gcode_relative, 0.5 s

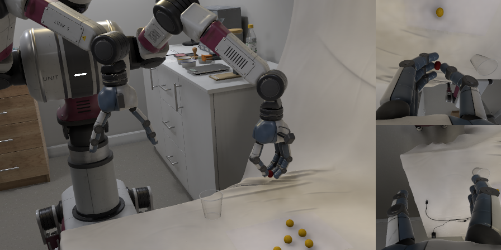R 527 59 247, 0 0 -100, 0 100 0, 126, tips 0 -75 145, 23 74 147, 0 74 147, -23 74 147. L 593 427 113, 1 -6 -100, 0 -100 6, 10, tips 0 13 144, 23 -9 145, 0 -15 147, -23 -9 145. Camera 1569 -79 622, -91 27 -32, 31 95 -8

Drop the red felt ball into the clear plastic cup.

T2 G91 G1 X-18.2 Y-107.7 Z3.7 A-4.0 B-0.1 C0.1 S0.1
